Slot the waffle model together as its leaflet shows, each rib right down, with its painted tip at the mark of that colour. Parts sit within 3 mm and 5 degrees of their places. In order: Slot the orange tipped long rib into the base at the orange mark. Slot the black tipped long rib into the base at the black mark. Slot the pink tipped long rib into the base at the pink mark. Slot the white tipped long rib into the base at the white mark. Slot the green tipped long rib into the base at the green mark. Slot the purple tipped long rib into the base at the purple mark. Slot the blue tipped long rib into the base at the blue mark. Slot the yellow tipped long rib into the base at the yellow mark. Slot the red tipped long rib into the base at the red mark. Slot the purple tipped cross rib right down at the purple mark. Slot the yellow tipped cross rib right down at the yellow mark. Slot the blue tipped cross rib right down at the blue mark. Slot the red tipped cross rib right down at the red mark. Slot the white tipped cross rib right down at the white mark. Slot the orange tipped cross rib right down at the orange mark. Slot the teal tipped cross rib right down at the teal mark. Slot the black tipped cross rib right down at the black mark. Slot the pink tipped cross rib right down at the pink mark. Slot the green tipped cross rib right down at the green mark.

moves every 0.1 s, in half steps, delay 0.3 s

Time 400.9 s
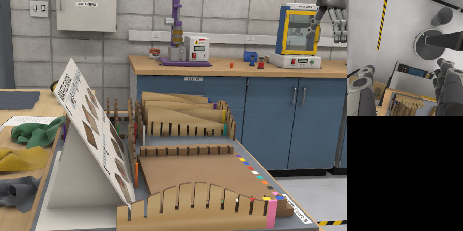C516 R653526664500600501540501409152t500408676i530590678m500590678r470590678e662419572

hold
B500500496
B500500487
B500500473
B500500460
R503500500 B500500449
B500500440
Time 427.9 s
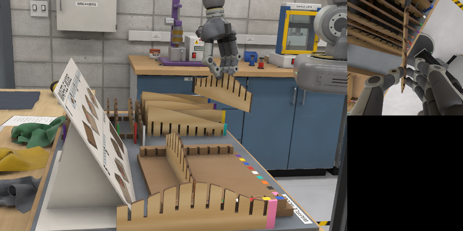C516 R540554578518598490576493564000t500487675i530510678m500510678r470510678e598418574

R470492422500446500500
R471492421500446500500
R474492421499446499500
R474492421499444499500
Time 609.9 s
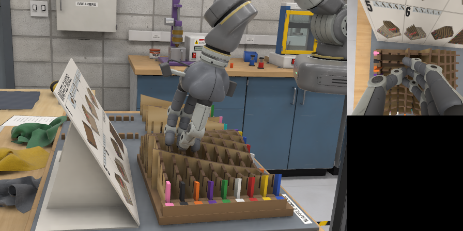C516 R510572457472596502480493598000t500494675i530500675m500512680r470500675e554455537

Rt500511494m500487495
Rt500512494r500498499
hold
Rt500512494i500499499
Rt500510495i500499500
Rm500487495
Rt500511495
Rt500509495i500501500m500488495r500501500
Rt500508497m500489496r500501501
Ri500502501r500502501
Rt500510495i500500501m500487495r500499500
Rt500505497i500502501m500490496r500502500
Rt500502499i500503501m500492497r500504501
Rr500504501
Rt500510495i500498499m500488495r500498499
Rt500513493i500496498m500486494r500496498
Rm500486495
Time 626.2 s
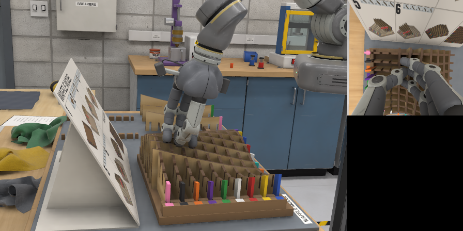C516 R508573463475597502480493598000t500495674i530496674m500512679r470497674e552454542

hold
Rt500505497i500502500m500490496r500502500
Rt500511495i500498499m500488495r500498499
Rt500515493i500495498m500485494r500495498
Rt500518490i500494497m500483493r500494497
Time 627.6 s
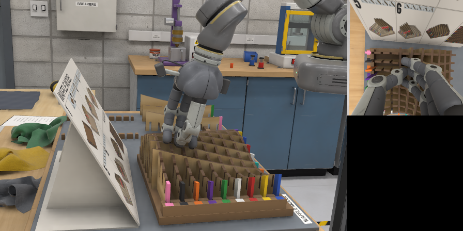C516 R509573463476597501480494598000t500496673i530498674m500512679r470498674e552455542

Rt500508496i500503501m500487495r500503501
Ri500503501
Rt500509496
Rt500513493i500499499m500485494r500498499
Rt500514493i500497499m500484494
R500500506
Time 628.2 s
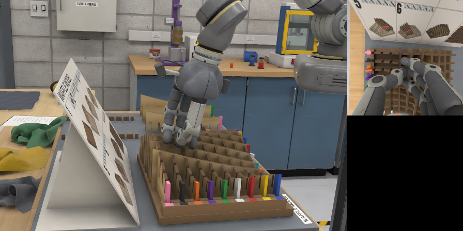C516 R509573463476597501480494598000t500495674i530499675m500512680r470499674e552455542

R511486506
R527470508500500503500t500509495i500502501m500486495r500502501
R549476512498500504500t500505498i500505502m500488495r500504502
R566494516498500504500t500504498
R552514512t500507497i500502501m500487495r500502501e513484505
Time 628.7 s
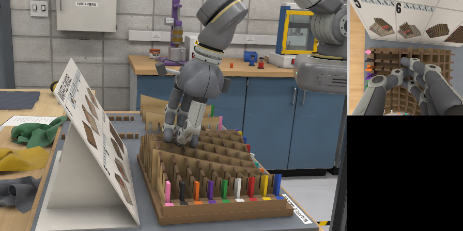C516 R510572463476597502480493598000t500497673i530497674m500513680r470497674e553453543

R529522508t500508496
R513522505t500509496i500499500m500486495r500499500
R504514502t500508496
R500512500t500507497m500487495r500500501
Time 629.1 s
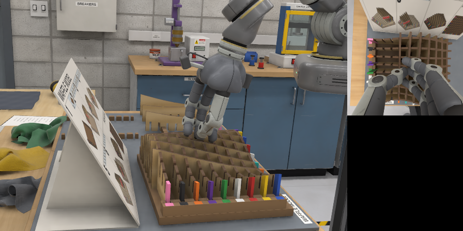C516 R521570466472596500480494598000t500496674i530501676m500513680r470500675e558447545

R500518500t500503499i500502501m500489496r500502501
R500520500t500502499i500503501m500490496r500503501
R500518500t500499500i500504502m500491497r500504501
R501512501t500501500i500503501m500492497r500502501
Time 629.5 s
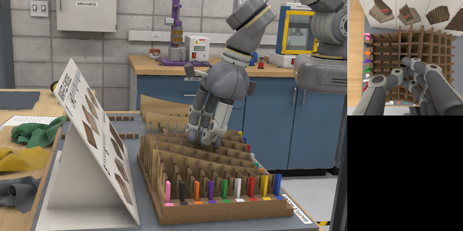C516 R523575467473596501480494598000t500496674i530500676m500513680r470500676e557448543

Rt500508496i500498499m500489496r500498499
R500510500500500500500t500512494i500496498m500488495r500495498
Rt500511495r500496498
Rt500512494i500497498m500487495r500497498
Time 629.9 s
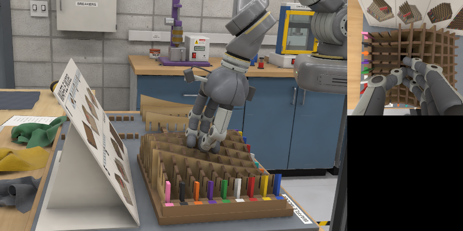C516 R523577467473596501480494598000t500494675i530503677m500511679r470503677e556449542

Ri500498499r500499499
Rm500486495
Rt500513493i500498499m500485494r500499499
hold
Rm500484494
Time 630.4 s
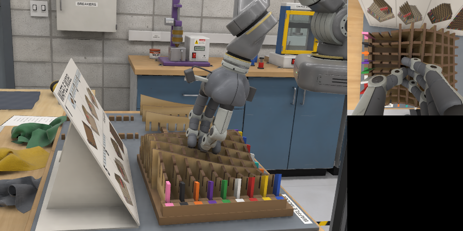C516 R523577466472596501480494598000t500496674i530498674m500512679r470498674e557449542

Rt500516491i500498499m500483493r500498499
Ri500498499m500482493r500497499
Rt500516491
Rt500515492i500499500r500499500
Rt500513493i500500501m500483494r500501501
Ri500501501m500484494r500502501
Rt500510495i500502501m500485495r500503501
Rt500509495i500502501r500503501
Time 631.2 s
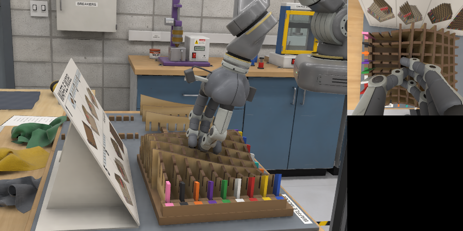C516 R523577466472596501480494598000t500497673i530496674m500513679r470496673e557449542

Rt500511495r500501501
Rt500512494i500500499m500484495
Rr500499500
Rt500509495i500501500m500486495r500501500
Rt500510495m500485495r500501500
Rt500511495i500501501r500500499
Rt500513493i500499500m500484494r500498499
Ri500499500r500499500
Rt500512493
Rt500511495i500500501m500485495
R500502503t500509495i500502500m500486495r500501500
R500476503t500501498i500507502m500492497r500507502
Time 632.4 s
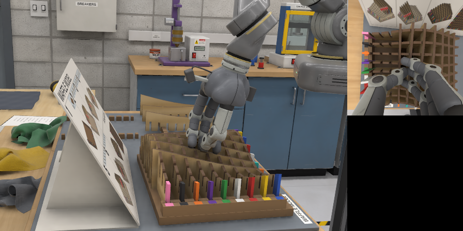C516 R523577466472596501480494598000t500496673i530497674m500513679r470498674e557449542

R498452515t500490501i500516503m500500498r500516503
R496450555t500484502i500519503m500505498r500519503e520460555
R494468592499500499500t500485502i500515502r500515502e521458576
R491486609499500496500e522462577
R492498610t500495501e522468572
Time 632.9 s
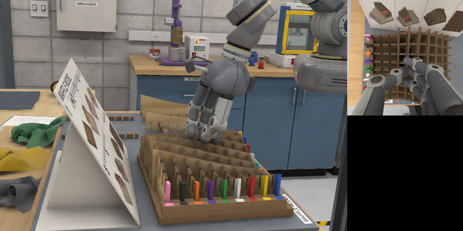C516 R522569472472596501480494598000t500490674i530510677m500513678r470510677e560443549

R498506610502502496500e523472566
R499510612502502496500e524476562
R495514610502500496500e524480559
R494514609502502496500e522486556
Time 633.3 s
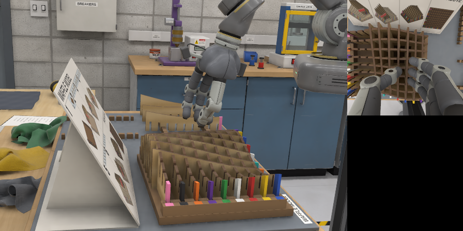C516 R521567493474597500480495598015t500480676i530518678m500518678r470518678e564437561

R495514607e523488555
R497514609500500497500
R498514607502500496500
R498510607502502496500
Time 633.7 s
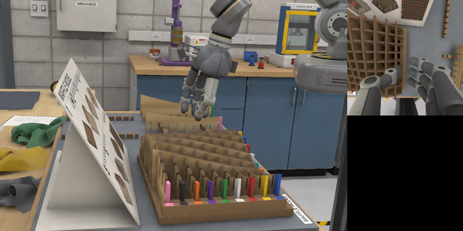C516 R520570517476597501481495598015t500479676i530518678m500518678r470518678e569432575

R497510606
R495510607500500497500e523498555
R495512610502500496500e519504559
R496516612502502496500e519506556
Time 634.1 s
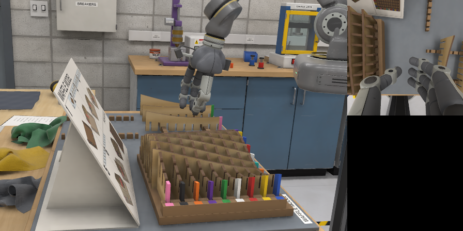C516 R519573544479598501481495598015t500479676i530518678m500518678r470518678e577429588

R495514610e520508555
R494512609500502497500
R494512609
R494512609502500496500
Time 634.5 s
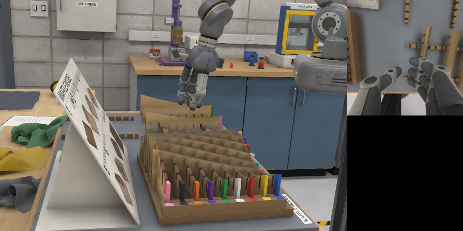C516 R518576568481598501482495598015t500479676i530518678m500518678r470518678e582430602

R494512609e521520559
R494512612501502499500e523524560
R495514613500502497500e522526556
R495516610502500496500e519530553
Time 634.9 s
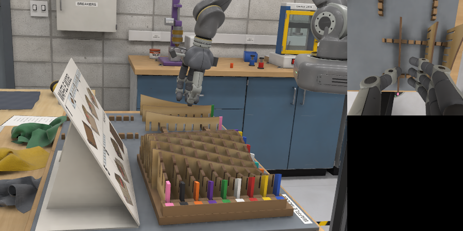C516 R517579592484599501481496598015t500479676i530518678m500518678r470518678e587434615

R494516609e518532552
R495514602501502499500e516530547
R498516581501502499500
R499518555
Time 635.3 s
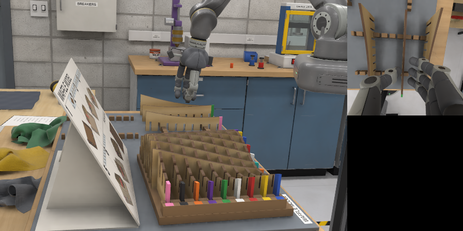C516 R516582614486599502482496598015t500479676i530518678m500518678r470518678e590439625

R499516531501500499500
R499510514
R500504506
hold
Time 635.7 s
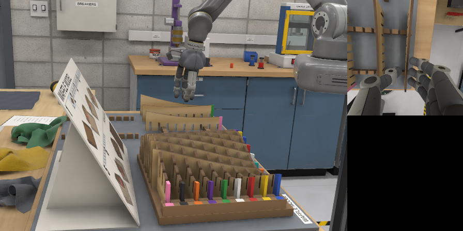C516 R515586631488599502482496598015t500479676i530518678m500518678r470518678e593446634

hold
hold
hold
R503512500
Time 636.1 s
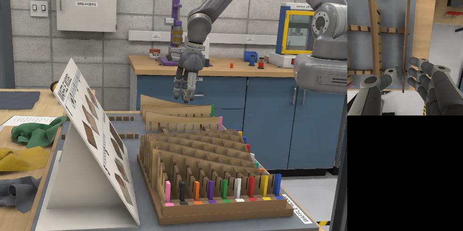C516 R515587631488599502482496598015t500479676i530518678m500518678r470518678e592446634

R503522500
R503528500500502500500
R501526501
R500522500
R499514499
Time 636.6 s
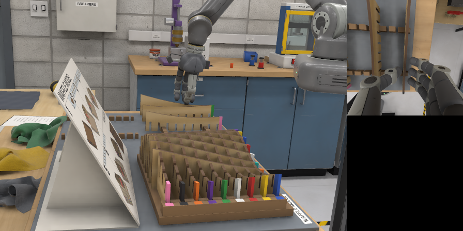C516 R516590631488599502483496598015t500479676i530518678m500518678r470518678e590448635

R500508500
hold
hold
hold
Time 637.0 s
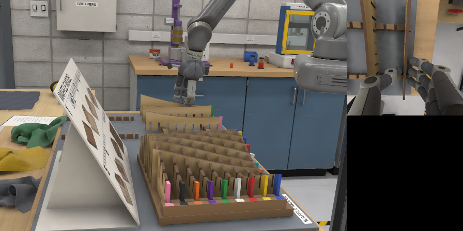C516 R516594631488599502483496599015t500479676i530518678m500518678r470518678e588450635

Rt500505500i500495500m500495500r500496500
hold
Rt500505500r500496500
Rt500505500i500495500m500495500r500495500
Rt500505500i500495500m500495500
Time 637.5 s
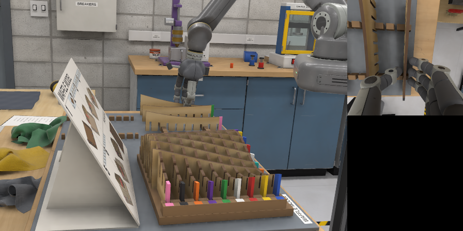C516 R516594631487599502483496598010t500482676i530516678m500515678r470516678e588450635

Rt500505500i500495500m500495500r500495500
Rt500500499i500499500m500500499r500495500
Rt500506497i500497498m500497498r500497499
Rt500517491i500491496m500491496r500493496
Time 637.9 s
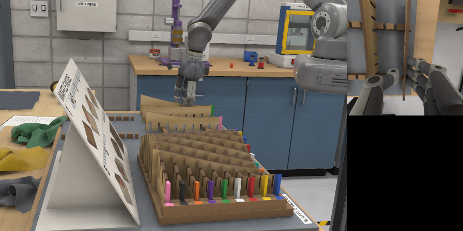C516 R516594631487599502483496598003t500485677i530511679m500512679r470512678e588450635

Rt500527486i500486494m500486495r500488494
R500494500t500529485i500485494m500485494r500486494
R500484500r500486494e511496501
R500476500t500527485i500485493e516490499
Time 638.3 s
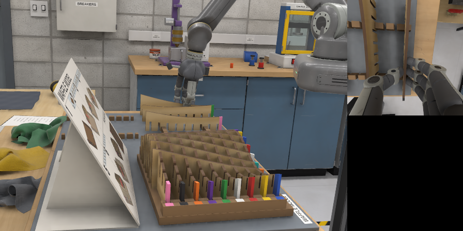C516 R516594631488599502483496598001t500486675i530511678m500511678r470511678e588450635

R500468500e519484497
R500470500e517486495
R500482500
R501492499
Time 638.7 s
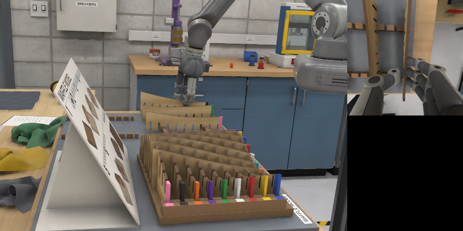C516 R516591632488599503483495598000t500488675i530511678m500511678r470511678e590449635

hold
hold
hold
R501484483
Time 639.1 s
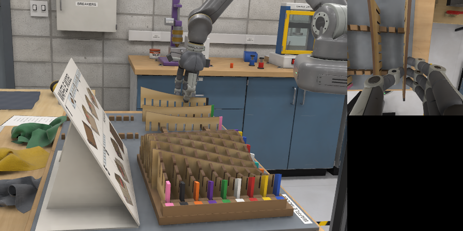C516 R516587631488599502483495598000t500488675i530510678m500511678r470511678e592446634

R503466462
R509450435501500501500
R514446414e515450448
R514452403e509456448
R512466400e501464448
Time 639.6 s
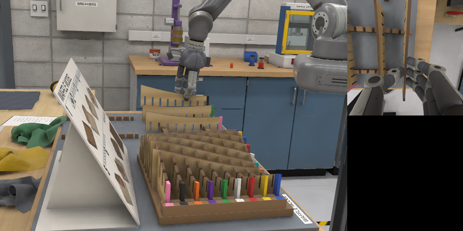C516 R517582626487599503483495599000t500488675i530510678m500511678r470511678e594440628

R510478396500498500500e492472447
R512484394
R513484393
R513484393
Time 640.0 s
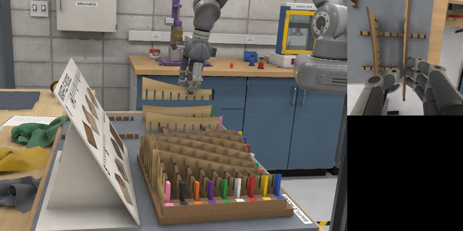C516 R519573604487599503483494598000t500488675i530510678m500511678r470511678e595431616

R515486392e485486454
R516488390500498500500e485490457
R516488393
R513486393
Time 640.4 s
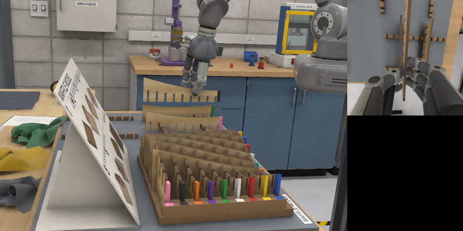C516 R522570583486599504483494598000t500488675i530510678m500511678r470511678e592427606

R513488390
R515488392e472502461
R513486393500498500500e470504465
R512486394e471506462
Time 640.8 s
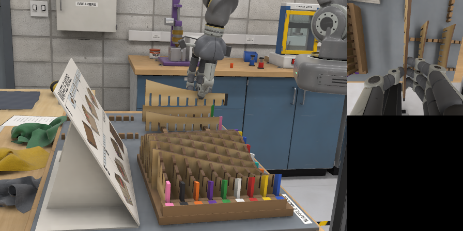C516 R526566556486599504482493598000t500488675i530510678m500511678r470511678e588425592

R515488394e469510458
R515490394t500526486r500486493e468512456
R515488392e465514453
R513488390500498500500e464516449
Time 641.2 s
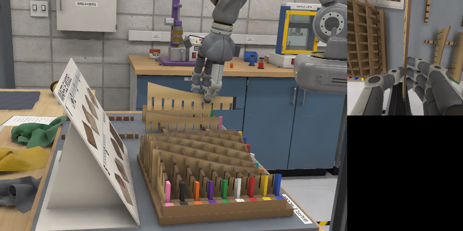C516 R529564533486599505481493598000t500488675i530510678m500511678r470511678e581426583

R512488392e464518446
R513488393e466522445
R512486392499498501500e469524442
R513486390e472526436
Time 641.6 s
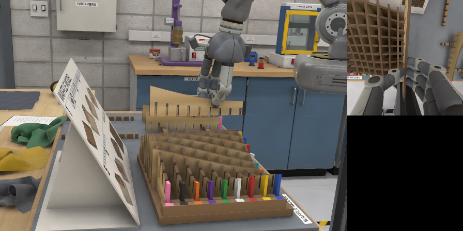C516 R532561511486599505481492598000t500488675i530510678m500511678r470511677e575428575

R515490392e473528432
R513496393e475532428
R513508396e474540424
R513520401e477546424
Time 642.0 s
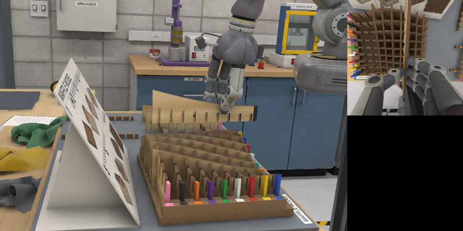C516 R535558484486599505480492598000t500488675i530510678m500511678r470511677e566436558

R509534430499498501500e479542438
R506542459e483534458
R502534485e488522478
R500520497499500501500
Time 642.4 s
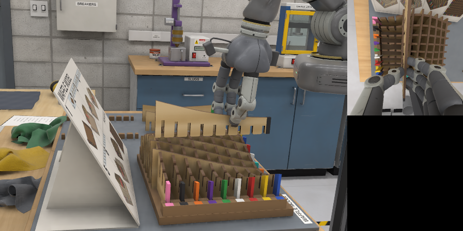C516 R537560464487599505480492598000t500488675i530510678m500511678r470511677e562443545

R500508503
R501502501
hold
hold
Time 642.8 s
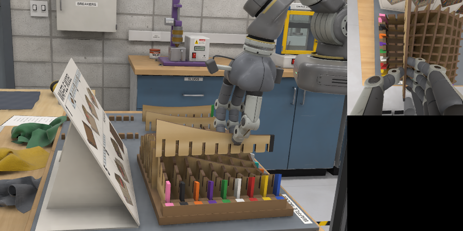C516 R538568458486599505480492598000t500488675i530510678m500511678r470511677e559448539

hold
R499506501501500501500
R496516501503500500500
R496530498
R500542497
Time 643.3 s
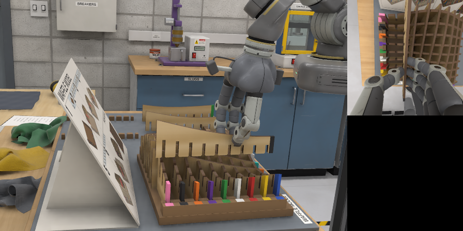C516 R538568458486599505480492598000t500488675i530510678m500511678r470511677e559448539

R501540499
R501534501
R500524500
R500520500
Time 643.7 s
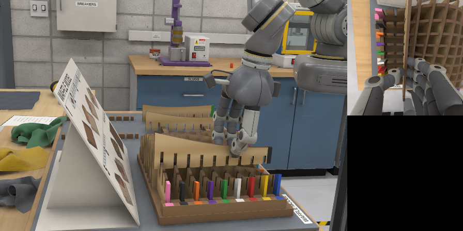C516 R538577458486599507480491597000t500488675i530510678m500511678r470511677e557453535

R500516500
R500514500
R499514501
R499514501e490512501
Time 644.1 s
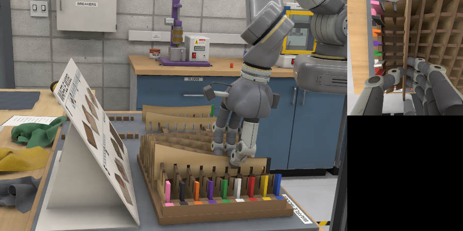C516 R538581458486599507480491597000t500488675i530510678m500511678r470511677e556455533

R497512500
hold
hold
Rt500513494i500492497m500492497r500493497
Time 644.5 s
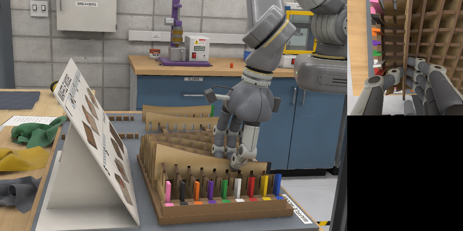C516 R538583458485599506480491598000t500488675i530511678m500511678r470511677e555456533

Rt500499500i500499500m500499500r500499500
Rt500498500i500501500m500501500r500501500
Rt500497500i500502500m500503500r500503500
R499506501t500498500i500503500r500503500
hold
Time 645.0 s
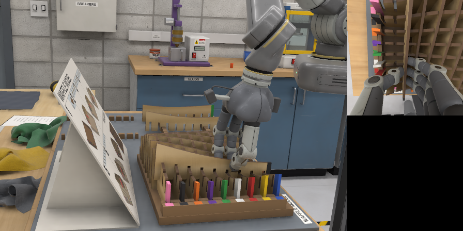C516 R538583458485599506480491598003t500486675i530512678m500512678r470512678e555456533

Rt500499500
Rm500501500
hold
Rt500499500
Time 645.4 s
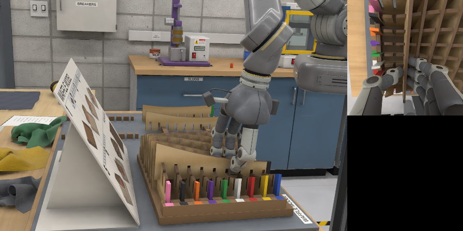C516 R538584458486599506480491597006t500484675i530514678m500514678r470514678e555457533

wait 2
R500470500i500501500m500501500
R501444499t500499500r500501500
R503456500t500499501
Rt500498501i500501500m500501500
hold
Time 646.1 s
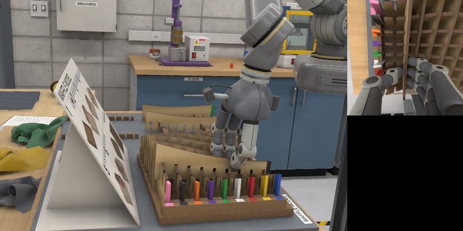C516 R538578458486599506480491597008t500483675i530515678m500515678r470515678e557453535

Rr500501500
hold
hold
R479494495500500503500t500504500i500496500m500496500r500497500
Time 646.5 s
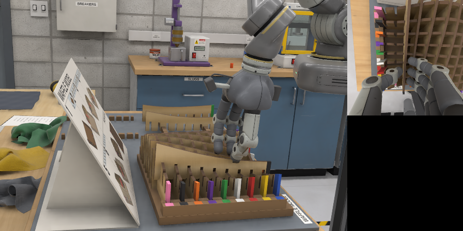C516 R538576458486599506480491597011t500482676i530516678m500516678r470515678e557452535

R457486488497500506500t500505500i500495500m500495500r500496500
R440480482495500507500t500505500i500495500m500495500
R429478481497500508500t500505500i500495500m500495500r500496500e490512498
R424476480498500510500t500505500i500495500m500495500r500496500
